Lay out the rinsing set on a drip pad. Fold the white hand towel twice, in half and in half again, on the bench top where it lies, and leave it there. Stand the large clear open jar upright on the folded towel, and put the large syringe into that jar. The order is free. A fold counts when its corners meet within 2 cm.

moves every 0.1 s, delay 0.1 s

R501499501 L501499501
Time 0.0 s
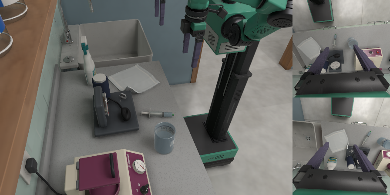C544 R514615498500600500521500402080e541569564 L538613417500600500521500402080e610572427

hold
L502501498501499501500
R501500502 L503504494503498503500
L504508489505497504500
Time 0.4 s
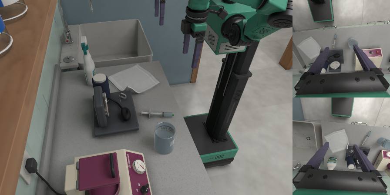C544 R514615498500600500521500402080e541569564 L539613416499600501522502402080e610573426

L505512485508497505500
L504517483510496507500
L502524484511496508500
L499530487513497508500
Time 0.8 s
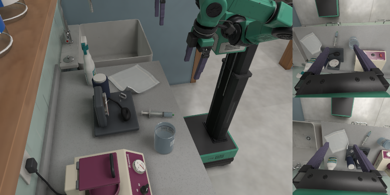C544 R515615498500600500521500402080e541569564 L540620409489598514526516405080e614581421

L493536492515498508500
L487542500516500508500e500541482
L479546511516503508500e493548482
L471547524515507508500e486549485
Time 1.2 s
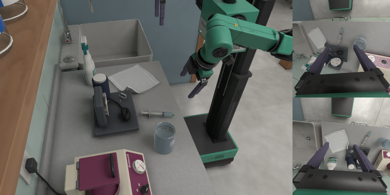C544 R515615498500600500521500402080e541569564 L536637407477590536524541412080e617596413

L464545536514510508500e476547488
Re500501500 L458540546512513508500e467545493
L456534550507516508500e461542498
L454527550501518509500e453533503
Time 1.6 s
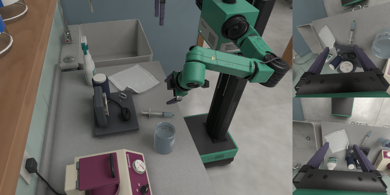C544 R515615498500600500521500402080e541569565 L519656422476578557504560420080e608617408

L455524547497519509500e450525508
L456517547493521510500e448517513
L458512549491522511500e447511518
L461507550488521511500e451504521
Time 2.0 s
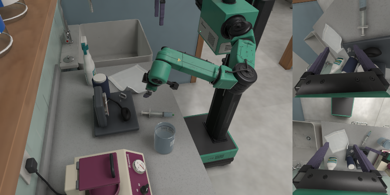C544 R514615498500600500521500402080e541570565 L499665442484579559472554421080e586628411

L465503549486521511500e454498524
L470499545485520511500e458492525
L474496541485518510500e464488525
L478493536485516510500e469489525
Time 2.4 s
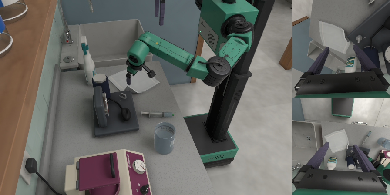C544 R514615498500600500521500402080e541569564 L485667463489588547441532426080e566628420

L481492530486514509500e476489523
L485492524488512508500e481489520
L489493518490510507500e486491516
L493494513493507505500e490492512
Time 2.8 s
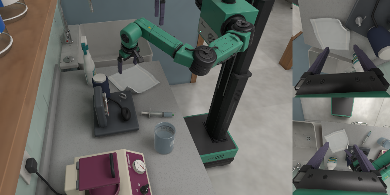C544 R514615498500600500521500402080e541569564 L476664475487594532424511436080e554623430

L496496508496504503500e494495508
L499498503498501502500
L501499501
hold
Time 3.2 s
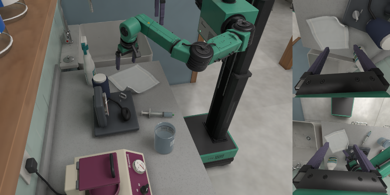C544 R514615498500600500521500402080e541569564 L475663477485595527420504440080e552620433

hold
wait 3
L502499501
hold
hold
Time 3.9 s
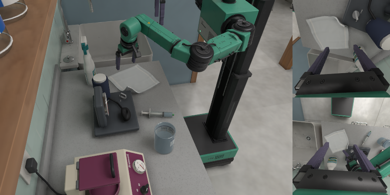C544 R514615498500600500521500402080e541569565 L475663477485595527420504440080e552621433

R497503510500500500496 L499504502500500500496
R491508520500500500490 L496509503500500500489
R485513530 L492514505
R482516537500500500493 L490518506500500500492
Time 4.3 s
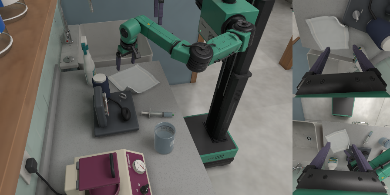C544 R513616502500600500521500402070e540570568 L474665478485595527420505440069e551621434

R480517540e497508530 L490520507
R480518541500500500493e499509528 L489520506500500501493
R481517540 L489520505
R481517540501500500493 L490520505500500500492
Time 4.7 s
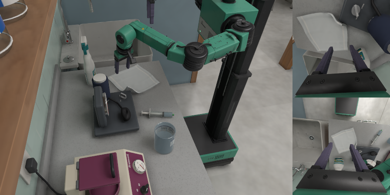C544 R503624518500600499521499402056e539573581 L469673480485595527420505440054e548624439

R480518540e494520526 L490520505
R480518540500500500494e493523525 L489520505500500501493
R481517538 L490520505
R483515535501500501497 L491518505499500501497
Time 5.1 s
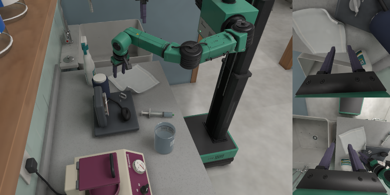C544 R494632535501600499521499402043e537581593 L464682482486595528420505440039e545627446

R487512527 L494513503
R492508518e497512508 L496508502
R497503509 L499504500
hold
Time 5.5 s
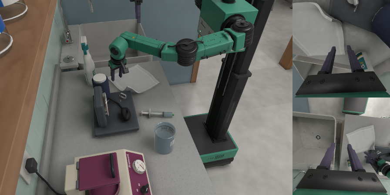C544 R488638547500600500521500402040e537587600 L460689484485595527420504440036e543628453

R501499499
hold
hold
hold
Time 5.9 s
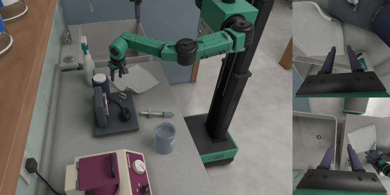C544 R487638548500600500521500402040e537588600 L460689484485595527420504440036e543628454

R502499500
L502499499
R502499499
hold
R502499499
hold
L502504499
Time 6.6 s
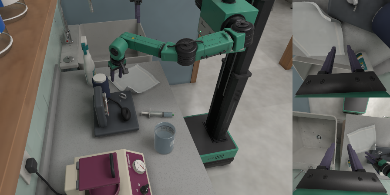C544 R488638548500600500521500402040e537588600 L460689484485595527420504440036e543628454

L502514499
L502521500
L502521500501500500500
L502517499
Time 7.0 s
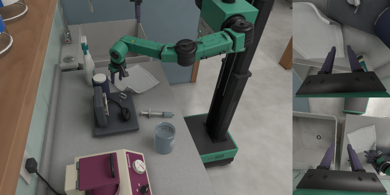C544 R488638548500600500521500402040e537588600 L460695484485595527420504440036e543631455

L502512500
L502509499
L503508499
L504506501500499500488
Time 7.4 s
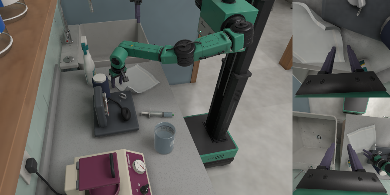C544 R488638548500600500521500402040e537588600 L460701484485595528420505440036e543633458

L505502502
L506499502500500500476
L507499502
L507500502500500500494
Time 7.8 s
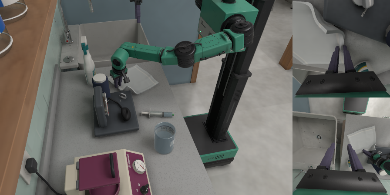C544 R488638548500600500521500402040e537588600 L461702485485595528420505440012e543634457

L507500503500500500494
L506500502
hold
hold
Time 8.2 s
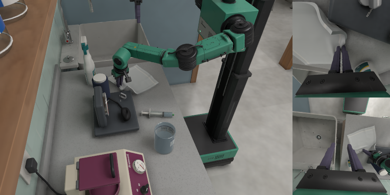C544 R488638548500600500521500402040e537588600 L462702486485595528420505440004e544635454

hold
L502499500
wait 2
L505489502
L509479506499500501500e503492484
L516475511497500504500
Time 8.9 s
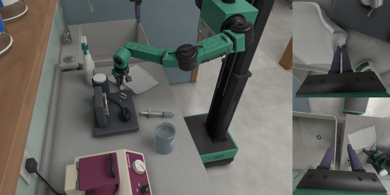C544 R488638548500600500521500402040e537588600 L463701486485595528420505440004e545635452

L524478516496499506500
L530482520495500508500
L534486523493500509500
L535491525492500511500
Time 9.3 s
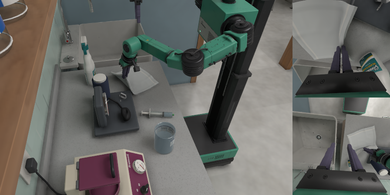C544 R488638548500600500521500402040e537588600 L472692493477595522421494439004e549633440

L533496525492500511500
L532500524491500511500
L530503523491500511500
L525507519493501509500
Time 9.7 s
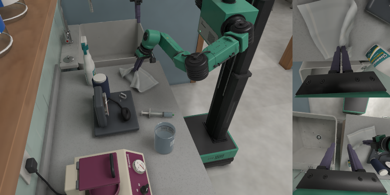C544 R488638548500600500521500402040e537588600 L486690503461592509424474441004e552635437

L519509513495501507500
L514512509497500505500
L510513507497500504500
L506509504498500503500
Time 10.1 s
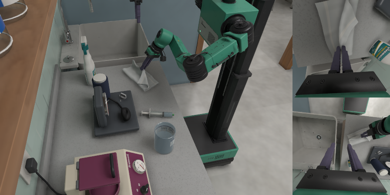C544 R488638548500600500521500402040e537588600 L494694510451587502427461444004e552639440

hold
hold
hold
hold
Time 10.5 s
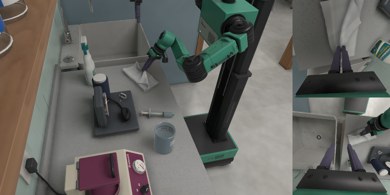C544 R488638548500600500521500402040e537588600 L495696511449586500428458445004e552641441

hold
L500500498
hold
hold
L501499500
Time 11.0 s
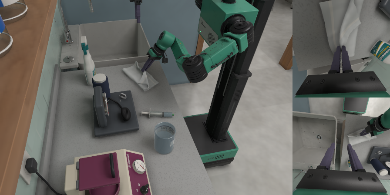C544 R488638548500600500521500402040e537588600 L495696510449586500428458445004e552641441

hold
hold
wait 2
L499498498500500500514
L497496496500500500530
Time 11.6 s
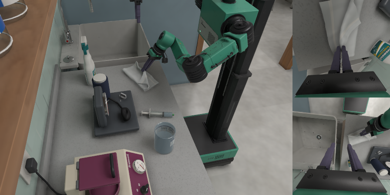C544 R488638548500600500521500402040e537588600 L495696510449586501428458445004e552641441

L496495495
L498494496e499493497
L505488498
L513481501
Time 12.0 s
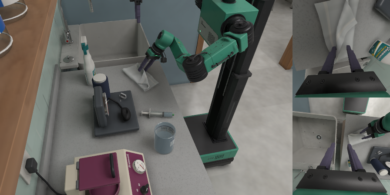C544 R488638548500600500521500402040e537588600 L494694509449586501428458445034e552639440

L517477502
L517479502
L511487501
L504495500
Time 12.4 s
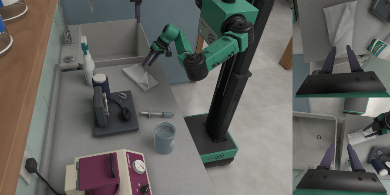C544 R488638548500600500521500402040e537588600 L500685510449586501428458445034e552637438

hold
hold
hold
hold
L502499500
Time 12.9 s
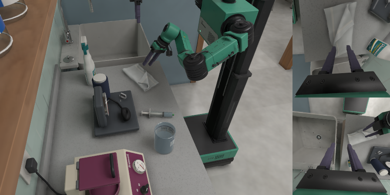C544 R488638548500600500521500402040e537588600 L500685510449586500428458445034e552636438

hold
hold
hold
L497502497500495494494
L493504494500490488489
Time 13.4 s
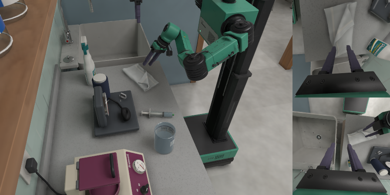C544 R488638548500600500521500402040e537588600 L500685510449586500428458445034e552636439

L491504493500488486500
L491503493501488486485
L491503493501488486500
L492504492500488486495
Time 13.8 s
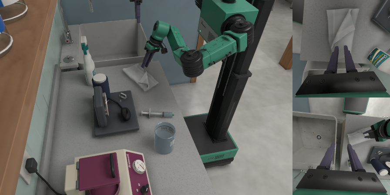C544 R488638548500600500521500402040e537587600 L496687507467594494431472433017e548636444

L492503492500488486500
L491503493500488486496
L491503493500488486500
L491503493500487486494
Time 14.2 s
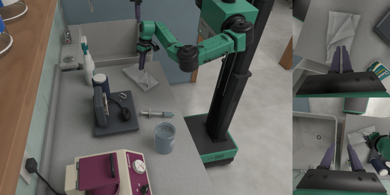C544 R488638548500600500521500402040e537587600 L492689504490599491440486421005e545634452

L492506493501488486500
L494510493501489488500
L498516493500493492500
L503519493500497497500
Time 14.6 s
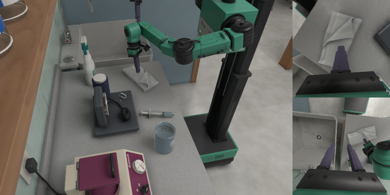C544 R488638548500600500521500402040e537587600 L488692502513599492453499412000e542632463

L507515493
L509509492
L511504493
L513502493
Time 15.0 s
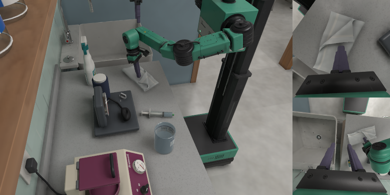C544 R488638548500600500521500402040e537587600 L490699499516598492455500411000e543635462

L516500494e504502482
L519498495
L521496495
L521494496
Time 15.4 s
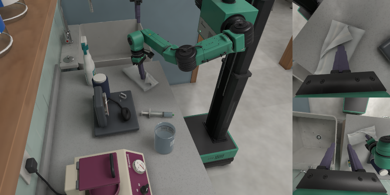C544 R488638548500600500521500402040e537588600 L496699497515599492455500411000e545637454

L521492497
L521489498
L519484498e502490487
L517478498e500482487
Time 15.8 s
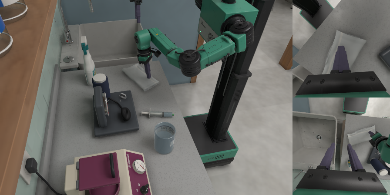C544 R488638548500600500521500402040e537588600 L505696496515599492455500411000e548638446

L515475498e499479489
L513476498e499479491
L508484498
hold
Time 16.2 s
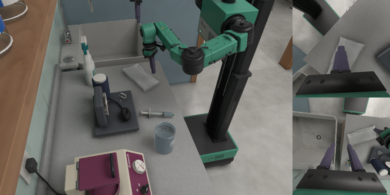C544 R488638548500600500521500402040e537588600 L511687495515599492455500411000e548630441

hold
hold
L502499499
L502499499
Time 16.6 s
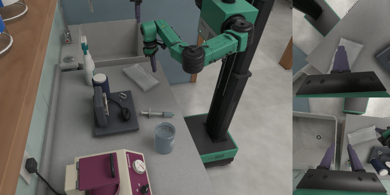C544 R488638548500600500521500402040e537588600 L511685495516598492455500411000e548629441

R501502498 L502497493500499500510
R499508495499498501500 L502493483500497501508
R497515492499496501500 L503487470500495502515
R496520489498495502500 L504483459500494502500e519483469
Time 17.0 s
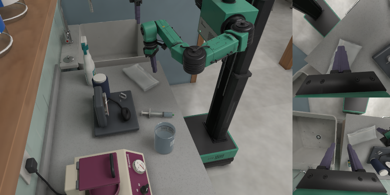C544 R487640547499600500522500402040e537588600 L512684492515599493457500410010e550628438

R496523488498494503500 L504481453501493502516e523479467
R495524488498494503500 L505480452501492502500
R495525488498494503500 L505481452500492502510
R494526488498494503500 L504482451500492502500
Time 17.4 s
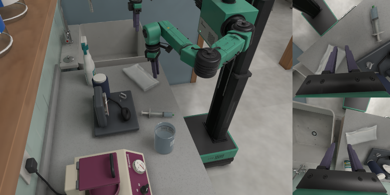C544 R485649542497600497530498405040e534591599 L513677473512599495466499406024e560622424

R494527488497494503500 L504484450500492502506
R494526487497494503500 L504486449500492502500
R494526488498494503500e491515496 L505490449500492502500
R494526488498494503500e491515495 L505493449500492503500
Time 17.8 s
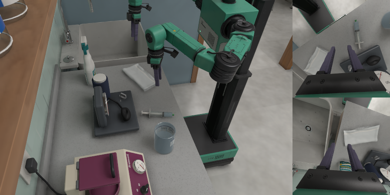C544 R482661537493600493539496408040e531596597 L515670452509600497478499402040e573620415

R494526489498494503500e493512495 L504496448500492503500
R494525489498494503500e493510493 L504497448500492502500
R494526488497494503500 L504498448500492502500
R494527488497493503500 L504499449499492503500
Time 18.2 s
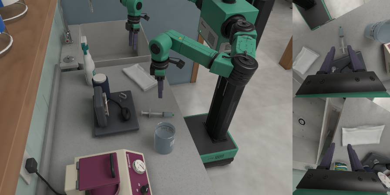C544 R479673532491599490547496412040e528601595 L517668430505600499490500401040e585618410

R494526488498493503500 L505500450499492503500
R495525489498494503500 L505499451500492503500
R496521490498495503500 L504499457500493502500
R497516493498496503500 L503499468500494502500
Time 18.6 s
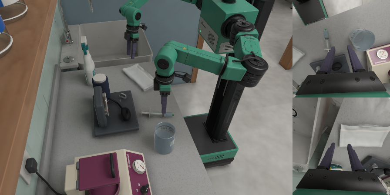C544 R476684526488598486556495417040e525607591 L518668408502600500502500400040e592618408

R498510496 L502499481
hold
hold
hold
